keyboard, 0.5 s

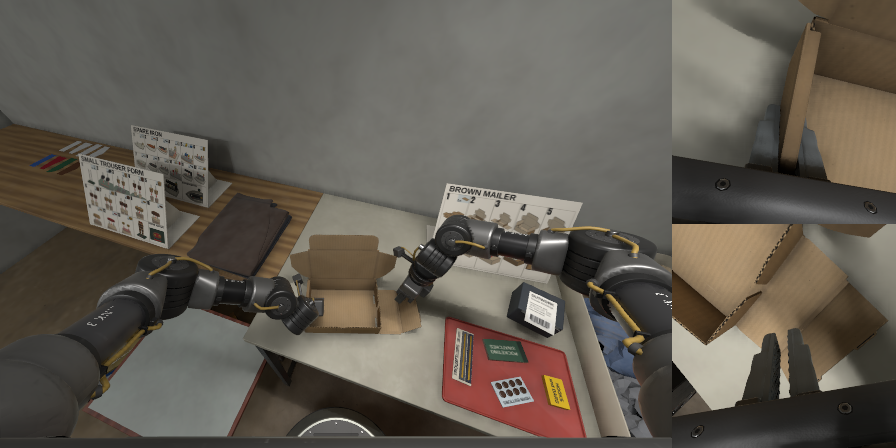R 196 714 348, -23 97 -2, 60 16 78, 9. L -91 799 373, 0 83 56, 100 0 0, 9. Base. Head 0 48. Camera 1621, 0 74 67, 100 0 0

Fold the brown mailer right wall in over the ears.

R> d63 f7 w1 k9 e34 j4 L> x2
